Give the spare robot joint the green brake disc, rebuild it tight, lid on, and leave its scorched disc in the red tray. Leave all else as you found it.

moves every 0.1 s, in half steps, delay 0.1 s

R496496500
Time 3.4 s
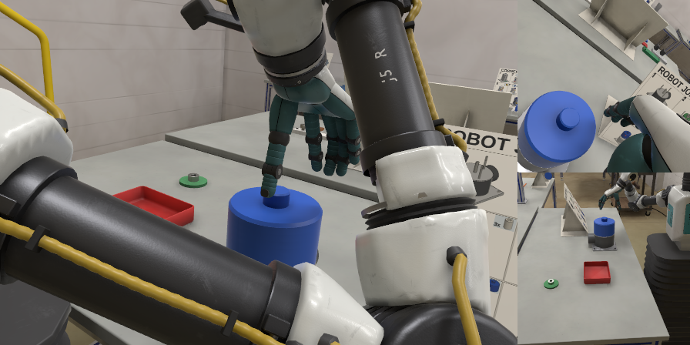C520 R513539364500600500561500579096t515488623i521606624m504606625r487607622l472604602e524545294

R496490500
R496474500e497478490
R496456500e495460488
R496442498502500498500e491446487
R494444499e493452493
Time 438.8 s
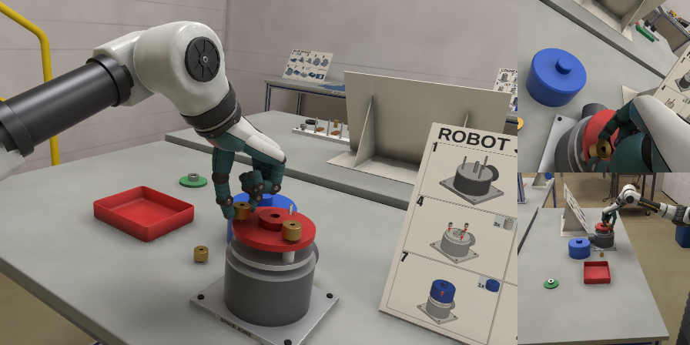C520 R498558380500600500579500562011t515528624i516564625m506543573r490540565l479539559e417533318

Rt501513496i502490497m500500497r500500497l501500497
Rt501514496m500500497r500500497l501501497
Rm500500497
Ri501491497m500500497r500500497l500500498
Rm500500497r500501497l500500498
R498496500500496498500
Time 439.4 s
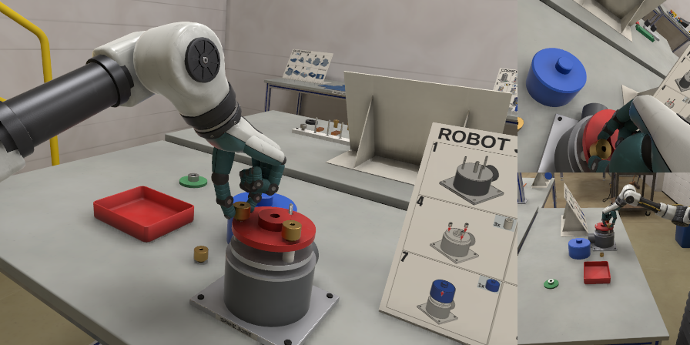C520 R498558380500600500579500562009t516529624i516562624m506544568r490540560l479540554e417533318

R498496500500470498500m500500497r500501498l500501498
R498496500500438500500
R500496500500418500500
R500496500500412500500m500501498r500501499l500501499
R498496502500416500500
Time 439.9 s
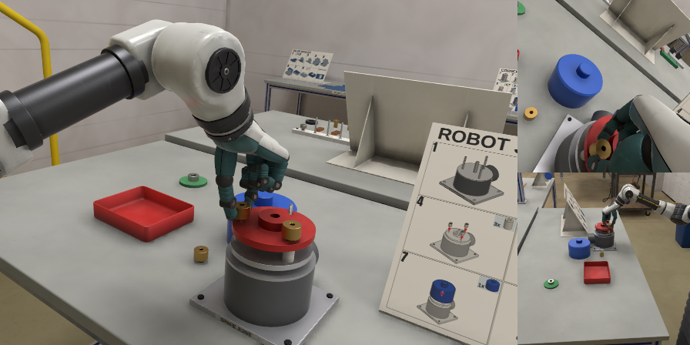C520 R497558380500600499553501585009t517529624i516562624m506544564r490541557l479540552e419531321

R498496502500428500500t497513496m500501499r500501499l500501499
R498496502500440500500
R498496500500448500500
R494496503500454500500
R492496503500472500500
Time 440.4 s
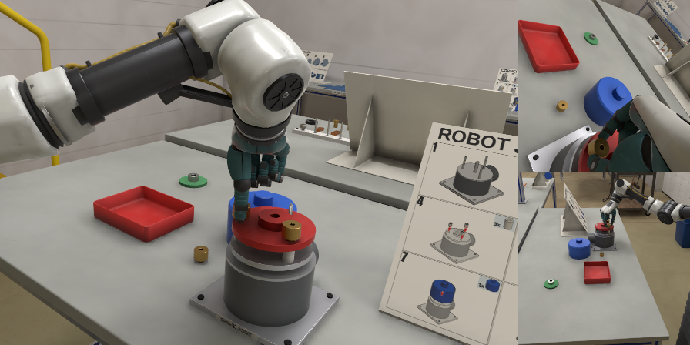C520 R498558380500600500498500600009t517529624i516563624m506545563r490542556l478541551e425524341

hold
hold
Rt498511498i501492498r500501499
Rt499504499i500496499
Rt500499500i500501500r500499500
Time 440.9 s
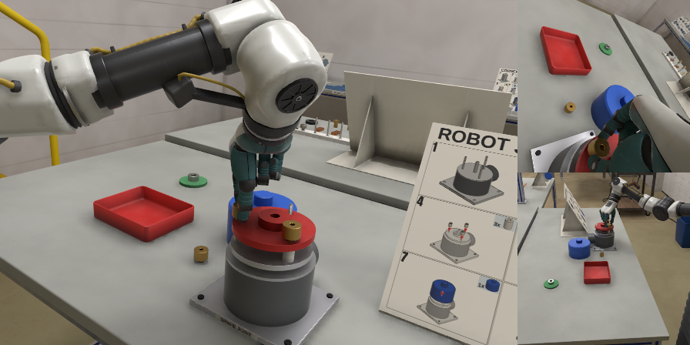C520 R497558380500600500486500599010t517529624i516563624m506545563r490543556l478542551e427519347

Rt500497500i500503500r500499501
hold
hold
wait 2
Rt500501499
R496496498500516498500
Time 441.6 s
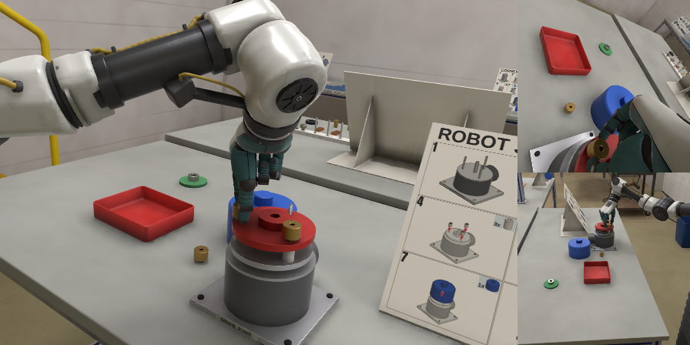C520 R497558380500600500486500599015t517525624i516566624m506545563r490542557l478542551e427520347

R496496498500536498500
R492496497500548500500
R492494499502552500500t501501500
R494496499502564500500
R496496500500578500500t500500501
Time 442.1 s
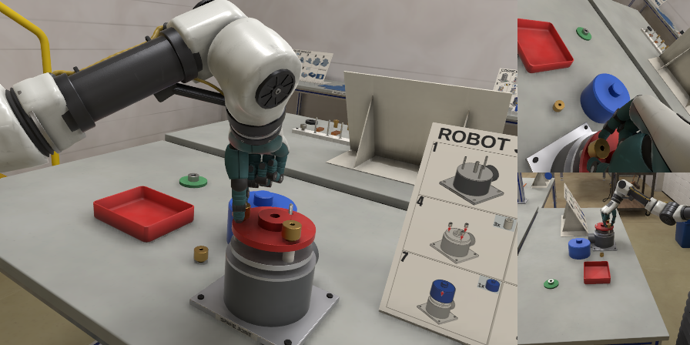C520 R497558380500600499515501599014t517526623i516566624m506545563r490542557l478542551e423528333

R496496500500586500500
R496496502502588500500t499499500i500501500m500499502r500500502l500499501
R496496502504576500500t499498500i500502501m500499506l500499503
R498496502502546500500t499498500i500503501m500498507r500499506l501497504
Ri499503501m500499507r500499504l501499505
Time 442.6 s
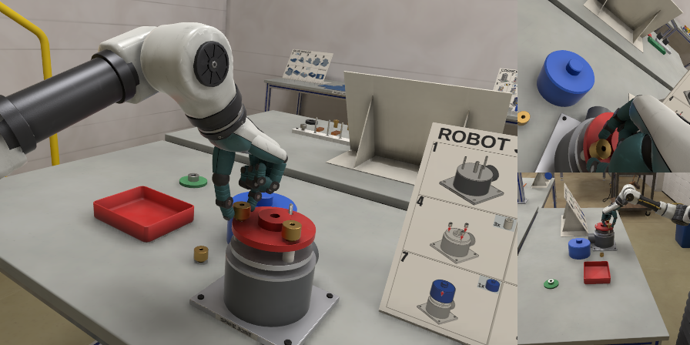C520 R498558380500600500574500568015t516525624i516567625m506544565r490542558l478541552e418532317

R498496500500502500500t499499500m500500503
Rm500500502r500500502l500500503
Rm500500502
Rt500503501i500496500m500501503r500500504l500500503
Rt500504501i500494500
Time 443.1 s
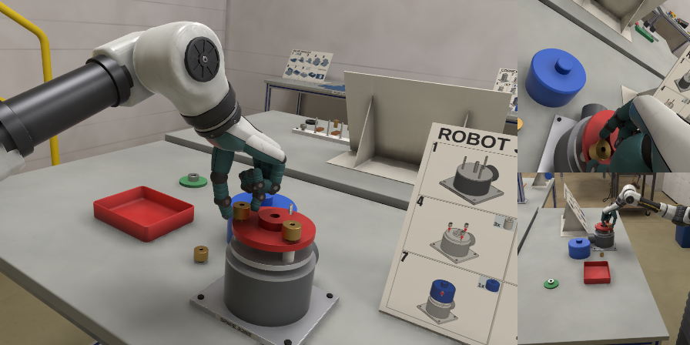C520 R498558380500600500579500562018t515524624i515570626m506543572r490541563l479539558e417533318

Rt500505500i500494500
Ri500497499
Rt500507498i501494498m500500499r500500499l500500499
Rt500511497i501491497m500500497r500500497l500500497
Rt500508498i501494499l501500497
Rt500508498i501494499m500500497r500500497
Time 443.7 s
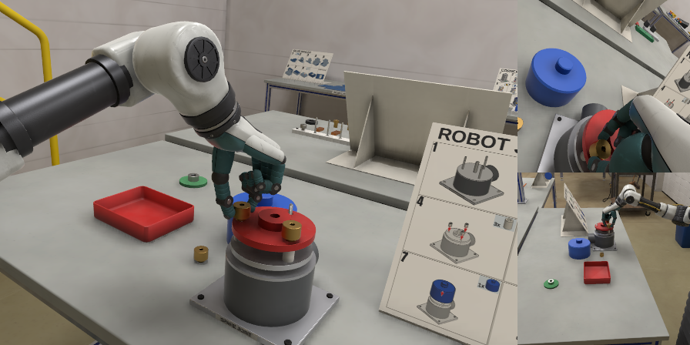C520 R498558380500600500579500562011t516528624i516563625m506544573r490541565l479539559e417533318

R498496500500498500500m500500497r500500497l501501498
R498498500500472500500t500509498m500500497l500500498
R498498500500440500500i500493498m500500497r500500497l500500498
R498498498500420500500t500510498m500500497r499500497l500500498
R500496498500414500500t499511497i501491497m500500497l500501498
